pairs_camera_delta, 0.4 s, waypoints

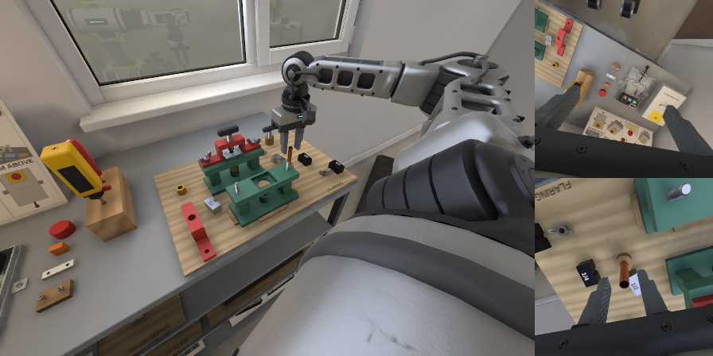R 70 -92 572, 0 72 69, -88 33 -34, 36. L -378 -86 -22, 0 72 69, -67 51 -53, 110. Base. Head -48 44. Camera 427, 0 -72 -69

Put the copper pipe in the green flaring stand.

R: position x=+0 y=+0 z=+0 grip=-36
